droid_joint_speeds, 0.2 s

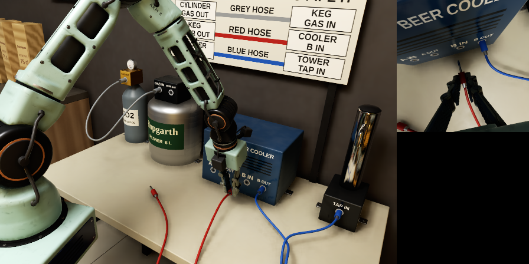R joints 25 37 -21 115 62 23 -79, 446 -325 830, 32 -10 -94, -31 -95 0, 15. Torso joints 330. Base. Camera -338 -428 1358, 88 24 -41, 27 -96 3

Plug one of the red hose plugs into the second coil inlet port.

[-0.03, 0.07, -0.02, -0.10, -0.02, 0.00, 0.10, 1.00, 0.000, 0.000, 0.000, 0.00]
